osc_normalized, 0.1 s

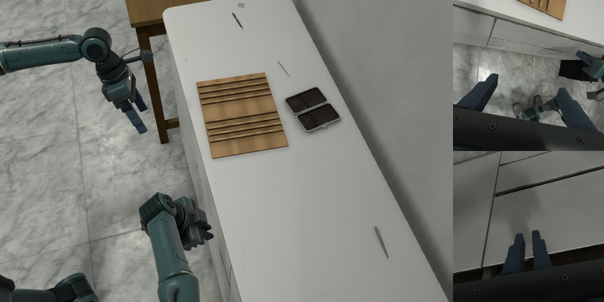R 538 -2 731, 46 -15 -88, 32 95 1, 13. L 533 290 878, 15 -44 -89, -39 -85 35, 90. Base. Camera 355 -358 1747, 29 44 -85, 84 -54 1

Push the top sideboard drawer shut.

[-0.076, 0.024, 0.067, 0.000, 0.000, 0.000, 0.12, 0.000, 0.000, 0.000, 0.000, 0.000, 0.000, -0.64, 0.000, 0.000, 0.000]
